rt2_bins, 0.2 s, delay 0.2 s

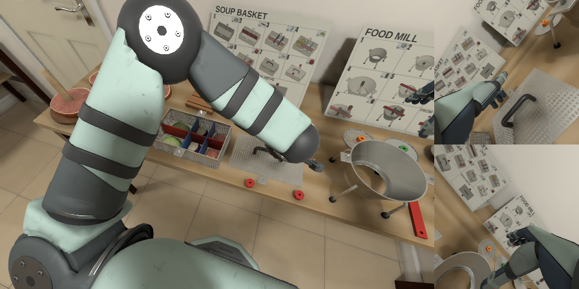R 501 -288 257, 0 0 -100, 100 0 0, 81, tips 13 -10 103, 18 89 104, 3 89 105, -11 90 102. L 447 -49 72, 0 0 -100, -100 0 0, 0, tips 54 -80 67, 19 -68 88, 4 -71 94, -11 -66 89. Base. Head 19 56. Camera 120 21 539, 52 18 -83, 33 -95 0

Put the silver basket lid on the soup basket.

0 128 128 128 128 128 128 0 128 128 128 128 128 128 128 128 128 128 128 128 128 129 111 128 128 128 255 128 128 128 128 128 128 128 128 128 128 128 128 128 128 128 128 128
